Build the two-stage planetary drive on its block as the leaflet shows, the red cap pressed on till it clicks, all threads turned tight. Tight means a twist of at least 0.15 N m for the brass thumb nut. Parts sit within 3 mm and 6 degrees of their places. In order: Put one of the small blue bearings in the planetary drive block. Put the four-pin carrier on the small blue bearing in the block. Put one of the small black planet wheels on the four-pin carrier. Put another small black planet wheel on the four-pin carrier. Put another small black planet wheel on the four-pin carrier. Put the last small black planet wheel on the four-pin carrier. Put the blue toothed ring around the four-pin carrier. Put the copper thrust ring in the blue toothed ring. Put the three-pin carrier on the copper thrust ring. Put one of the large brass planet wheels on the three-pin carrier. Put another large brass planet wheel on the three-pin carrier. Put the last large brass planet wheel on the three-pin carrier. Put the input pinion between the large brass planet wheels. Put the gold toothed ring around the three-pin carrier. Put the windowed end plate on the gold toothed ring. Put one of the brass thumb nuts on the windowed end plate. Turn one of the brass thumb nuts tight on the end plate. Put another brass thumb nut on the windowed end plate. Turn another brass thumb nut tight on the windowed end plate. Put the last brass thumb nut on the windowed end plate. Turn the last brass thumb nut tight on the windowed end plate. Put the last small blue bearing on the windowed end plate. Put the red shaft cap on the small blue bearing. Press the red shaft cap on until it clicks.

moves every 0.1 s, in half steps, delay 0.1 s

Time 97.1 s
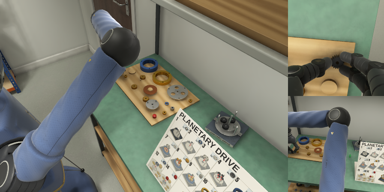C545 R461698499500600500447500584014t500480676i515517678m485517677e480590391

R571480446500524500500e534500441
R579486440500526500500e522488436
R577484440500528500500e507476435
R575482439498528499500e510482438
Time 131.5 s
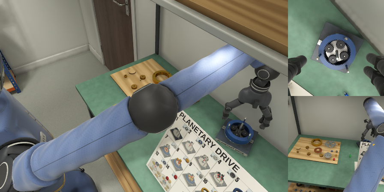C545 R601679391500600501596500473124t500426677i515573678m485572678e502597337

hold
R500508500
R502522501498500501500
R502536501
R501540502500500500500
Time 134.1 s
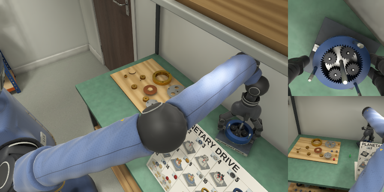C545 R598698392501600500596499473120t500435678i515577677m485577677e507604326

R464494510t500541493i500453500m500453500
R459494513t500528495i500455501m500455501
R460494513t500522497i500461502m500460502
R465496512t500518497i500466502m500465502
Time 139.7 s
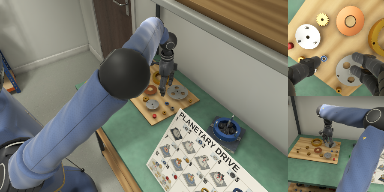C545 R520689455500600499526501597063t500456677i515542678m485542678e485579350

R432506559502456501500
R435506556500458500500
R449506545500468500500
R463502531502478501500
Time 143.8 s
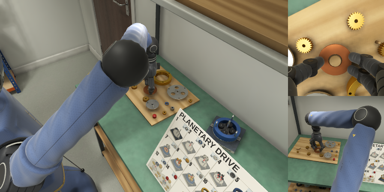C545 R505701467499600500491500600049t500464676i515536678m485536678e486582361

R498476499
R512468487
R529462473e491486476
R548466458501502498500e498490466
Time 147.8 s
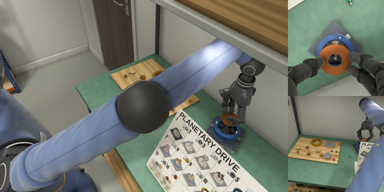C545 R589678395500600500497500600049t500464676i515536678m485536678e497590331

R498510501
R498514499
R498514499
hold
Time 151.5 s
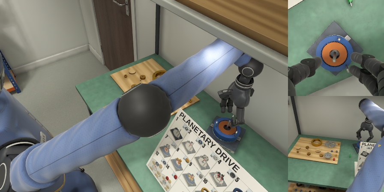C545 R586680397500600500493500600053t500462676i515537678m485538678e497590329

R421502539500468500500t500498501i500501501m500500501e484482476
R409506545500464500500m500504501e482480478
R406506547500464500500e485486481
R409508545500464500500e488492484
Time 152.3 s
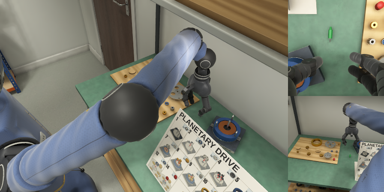C545 R550683415500600500445501584055t500461677i515538678m485538678e489583322

R408506547502464501500e490490505
R406506547501464502500
R407508545501464502500
R408508547499464502500
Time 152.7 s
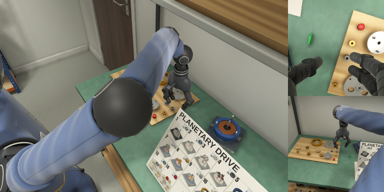C545 R531685424501600500425501566055t500461677i515538678m485538678e487580323

R408508547499464502500e492490520
R408508547501464502500e491488522
R414506543502466501500
R431504533502474501500
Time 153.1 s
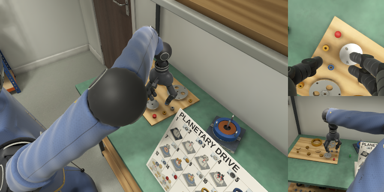C545 R512688434501600500411501545055t500461677i515538678m485538678e484577328

R453502523501482502500
R478500510
R493498504
R498498501500500500500
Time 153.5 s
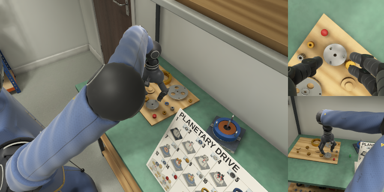C545 R506688437500600500407500537055t500461677i515538678m485538678e484577329

hold
hold
R499510502500498500500
R501526502
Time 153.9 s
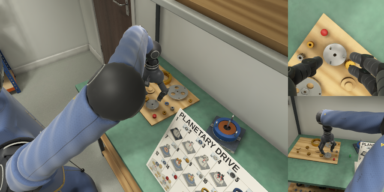C545 R506689437500600500407500537055t500461677i515538678m485538678e484577330

R501538502
R499542502e519520506
R498532501
R496520501
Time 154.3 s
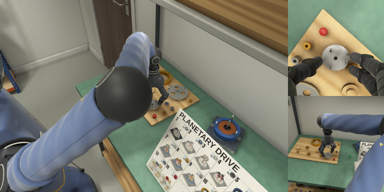C545 R507697437500600500407500536055t500461677i515538678m485538678e488580331

R496508499
R498502499
hold
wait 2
Rt500509500i500491500m500491500
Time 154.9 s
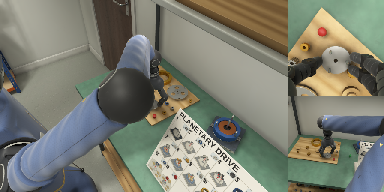C545 R507699437500600500407500536055t500461677i515538678m485538678e488581331

Rt500503499i500498499m500498499
R498498501t500509498i500493498m500493498
Rt500509498i500492498m500493498
Rt500509498m500493499
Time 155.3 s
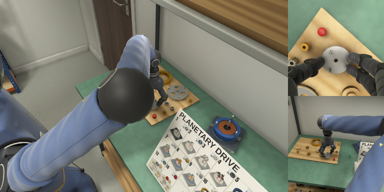C545 R507699437500600500407500536042t500468676i515533677m485532677e488581331

Ri500492499m500493499
Rt500508498
Rt500509498m500492499
Rt500510497i500491498
Rt500511497m500491498
hold
Rt500512497i500489498m500490498
Rt500513496i500489497
hold
Rt500515496i500488497m500489497
hold
R498496501t500517495i500487496m500488496
R498490501
R498482501t500518494i500485496m500486496
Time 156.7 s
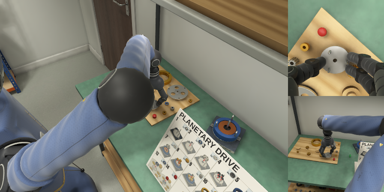C545 R507699437500600500407500536041t500468676i515532678m485531678e488581331

R506470495500498500500e503502490
R521462487e514514481
R541462477500496500500e513514477
R560470468500494500500e504506478
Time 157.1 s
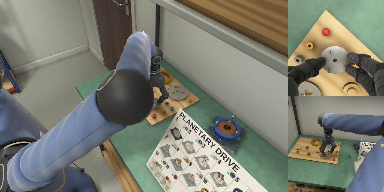C545 R510693435500600500406500535041t500468676i515532678m485531678e489582327

R572474463501494498500e498500479
R577476461499494498500e499500483
R575478458498494499500e500500487
R575478460498494499500e499500491
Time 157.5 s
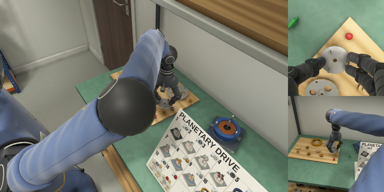C545 R526688427500600500405499531041t500468676i515532678m485531678e489582323

R575476460499494498500e498500493
R575476460499494498500e499500498
R575476460499494498500
R577478461499492498500
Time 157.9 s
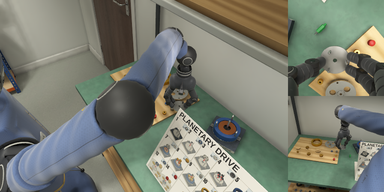C545 R542684419499600500404499526041t500468676i515532678m485531678e488581322

R577476461501492498500e501500509
R575478458501494498500e500498513
R575476458499494498500e503502518
R573476459499494498500e508504523
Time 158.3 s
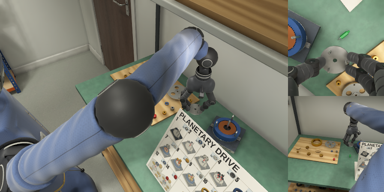C545 R559680410499600501402499521041t500468676i515532678m485531678e488581323

R575478460499494498500
R575478460499494498500e520518525
R575476460499494498500e530530526
R575476460499494498500e536536528
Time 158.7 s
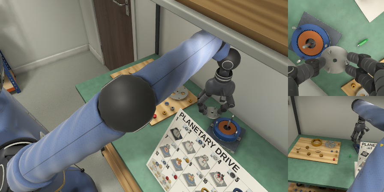C545 R575676401499600500401499517041t500468676i515532678m485531678e491584328

R562480467499494498500e533534529
R545484476e527528527
R525488487498498499500e519520520
R510490495e512514514
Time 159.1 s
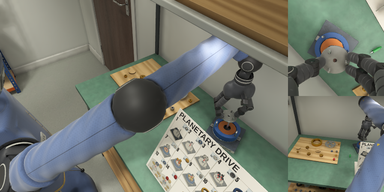C545 R588673395500600500401500514041t500468676i515532678m485531678e495589332

Re507510511
hold
hold
R495502503
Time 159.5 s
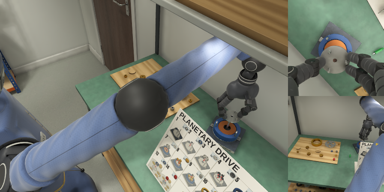C545 R589673394500600500401500513041t500468676i515532678m485531678e496589332

R495506503501498498500
R497504503
R498498501500500500500
hold
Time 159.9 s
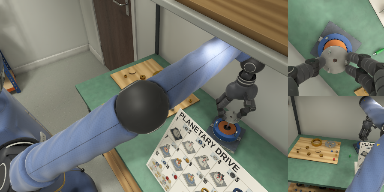C545 R589674395500600500401500512041t500468676i515532678m485531678e496589331

hold
R499498498
R499502498
R498508499
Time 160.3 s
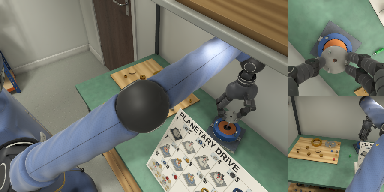C545 R589675395500600500401500513041t500468676i515532678m485531678e497590331

R498508501
hold
hold
hold
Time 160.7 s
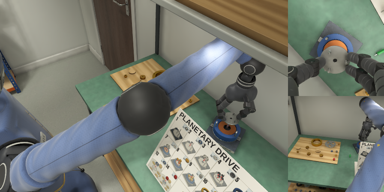C545 R589677395500600500401500513041t500468676i515532678m485531678e497591331

R496508501
R496522501
R498534499
R498538499
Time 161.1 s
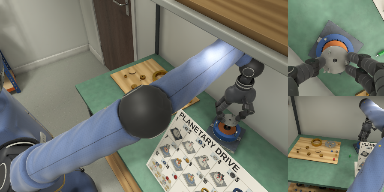C545 R589681395500600500401500513041t500468676i515532678m485531678e499593328

R496536501
R498532501
R498522501
R496516501
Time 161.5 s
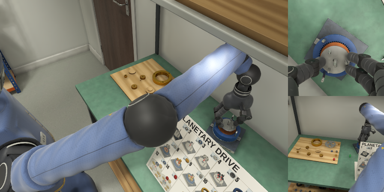C545 R589689395500600500401500513041t500468676i515532678m485531678e501596326

R496512501e506510500
R498510499e506508502
R498504499
hold
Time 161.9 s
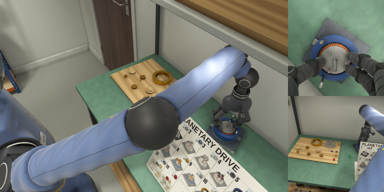C545 R589691394500600500401500513041t500468676i515532678m485531678e502597325

R498498501
hold
Ri500486496m500487496
Rt500512496i500490497m500491497
Rt500502499i500499499m500499499
Rt500495500i500505500m500505500
Rt500494501m500506501
Rt500492501i500506501m500507501
Rt500494501i500503500m500503500
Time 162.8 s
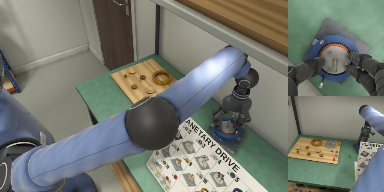C545 R589692395500600500401500513049t500464676i515535678m485535678e502597325

Rt500496501i500501500m500501500
hold
R496486501t500499500
R496470501
